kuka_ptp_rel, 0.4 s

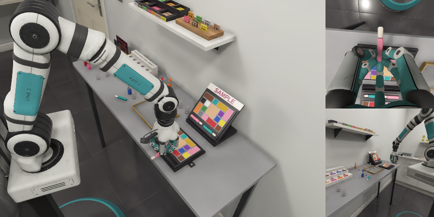R joints 6 15 122 0 42 -63, 492 -48 77, 0 -1 -100, 55 83 0, 13, tips 0 -20 146, 18 -5 146, 7 9 147, -7 10 146, -12 -5 146. Torso joints 662. Base. Camera 278 -606 826, 25 70 -67, 94 -34 0

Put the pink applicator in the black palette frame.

PTP_REL {A1 -4.97, A2 -0.15, A3 1.68, A4 -0.46, A5 -1.55, A6 -25.33}
GRIP(0.1)
